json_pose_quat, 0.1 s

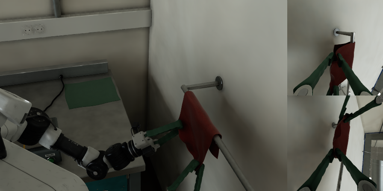R 545 -290 1120, 75 -8 66, -34 81 48, 2. L 660 -179 1139, 51 -69 51, -53 21 82, 6. Camera -129 -471 1878, 70 39 -59, 49 -87 2
{"right": {"position": [0.545, -0.290, 1.120], "rotation": [0.872, 0.159, 0.379, 0.264], "gripper": 0.002}, "left": {"position": [0.660, -0.179, 1.139], "rotation": [0.772, 0.491, 0.080, 0.395], "gripper": 0.006}}

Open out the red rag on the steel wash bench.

{"right": {"position": [0.545, -0.291, 1.120], "rotation": [0.872, 0.159, 0.379, 0.265], "gripper": 0.001}, "left": {"gripper": 0.005}}
